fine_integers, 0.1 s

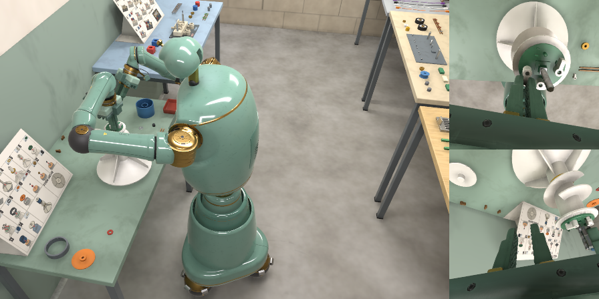R 496 -144 1009, 37 53 -76, -82 57 0, 20. L 444 28 998, 0 0 -100, -18 -98 0, 5. Base. Camera -220 1119 1992, 13 -72 -69, -98 -19 0
49572,-14399,100936,-11549,22040,4242,2041,44401,2840,99843,-31269,2790,38,515,0,0,0

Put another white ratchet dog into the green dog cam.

49571,-14400,100934,-11550,22041,4240,2041,44342,2868,99632,-31269,2785,40,453,12,1,0
